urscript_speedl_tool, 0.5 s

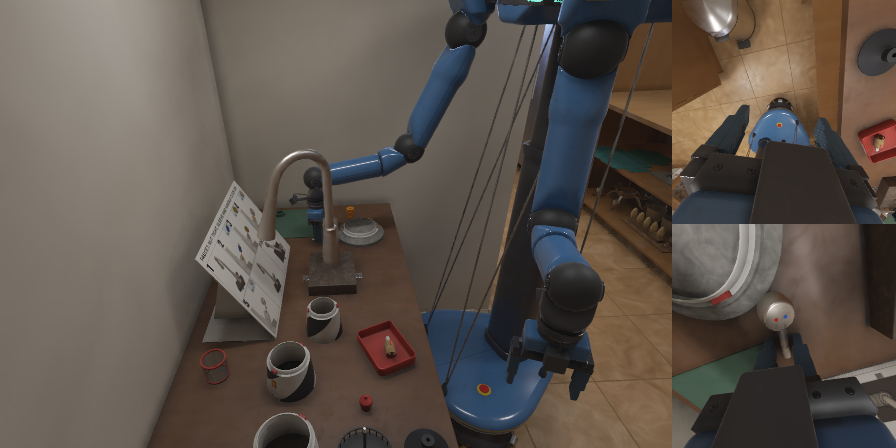R -91 757 1182, 0 100 0, -19 0 -98, 26. L 345 634 473, 0 100 0, -93 0 36, 94. Base. Camera 780, -2 51 86, 100 4 0

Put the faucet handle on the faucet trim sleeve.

speedl(in_tool([-0.001, 0.000, 0.007, 0.00, 0.00, 0.00]), a=5) # right
rq_move(199) # right
speedl(in_tool([0.000, 0.000, 0.000, 0.00, 0.00, 0.00]), a=5) # left
rq_move(0) # left
set_base([0.000, 0.000, 0.000])
